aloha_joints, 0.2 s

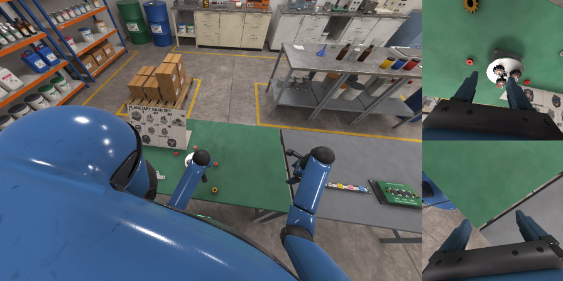R joints -4 21 94 3 -112 97, 561 -170 210, 6 6 -100, 100 -2 6, 94. L joints 2 -17 128 -12 -95 25, 377 274 168, 26 22 -94, -52 85 5, 60. Torso joints 811. Base. Camera 93 39 907, 50 31 -81, 53 -85 0
[0.043, -0.299, 2.241, -0.208, -1.656, 0.443, 0.64, -0.070, 0.370, 1.643, 0.058, -1.947, 1.686, 1.00, 0.811, 0.000, 0.000, 0.000]

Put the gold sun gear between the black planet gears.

[0.009, -0.361, 2.205, -0.144, -1.562, 0.305, 0.64, -0.070, 0.370, 1.643, 0.058, -1.948, 1.686, 1.00, 0.811, 0.000, 0.000, 0.000]
